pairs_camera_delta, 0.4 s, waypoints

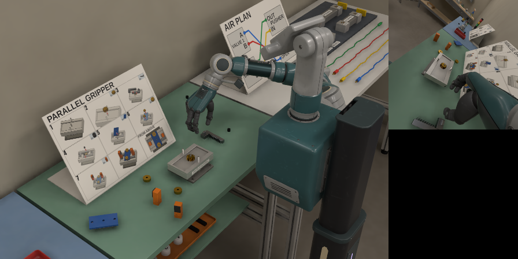R 25 -13 1854, -1 81 58, -71 41 -57, 46, tips 15 16 124, 24 77 125, 6 77 125, -10 40 66, -21 39 59. Base. Camera 1162, 0 -81 -59

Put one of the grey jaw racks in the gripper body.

position x=+16 y=-5 z=+62 rotation rx=+0.3 ry=-2.3 rz=-1.6 grip=+1 thumb thumb_x=+0 thumb_y=+0 thumb_z=+0 ring ring_x=+0 ring_y=+0 ring_z=+0 little little_x=+0 little_y=+0 little_z=+0 | base forward=+0 left=+0 turn_left=+0.0
